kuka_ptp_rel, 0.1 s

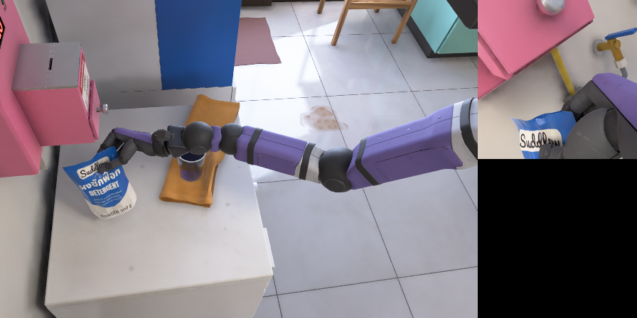R joints 29 29 63 -24 -17 75, 709 -221 208, 78 51 -36, 56 -82 5, 6, tips 15 33 123, 22 55 121, 3 52 124, -13 52 121, -28 50 106. Torso joints 403. Base. Camera 544 344 1009, -16 -56 -81, -98 15 9

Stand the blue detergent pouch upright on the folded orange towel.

PTP_REL {A1 2.36, A2 0.46, A3 -0.86, A4 -1.92, A5 0.66, A6 -0.85}
GRIP(0.0)
